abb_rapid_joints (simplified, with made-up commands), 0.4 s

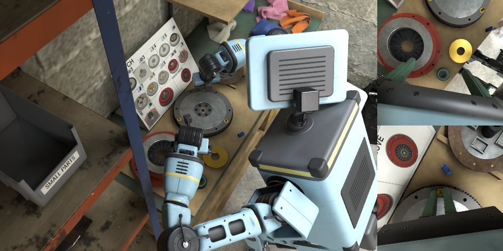R joints 132 29 -95 93 -99 94 -73, 592 -173 62, 21 -21 -96, -70 -71 0, 16. L joints 151 59 -92 126 112 -79 5, 422 190 172, 15 -30 -94, -89 -45 0, 110. Torso joints 307. Base. Camera 89 724 1237, 31 -48 -82, -84 -55 0
T_ROB_R: MoveAbsJ [132.3,29.4,-95.3,92.5,-98.7,93.9,-72.9], v10, fine, tool0;
T_ROB_R: g_MoveTo 15.7;
T_ROB_L: MoveAbsJ [150.9,59.5,-92.2,126.3,112.2,-79.1,5.5], v10, fine, tool0;
T_ROB_L: g_MoveTo 110.0;
Set_torso [306.6];
Set_base [0.0,0.0,0.0];

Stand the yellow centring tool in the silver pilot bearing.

T_ROB_R: MoveAbsJ [133.3,29.4,-94.8,92.6,-97.9,94.9,-73.1], v10, fine, tool0;
T_ROB_R: g_MoveTo 21.6;
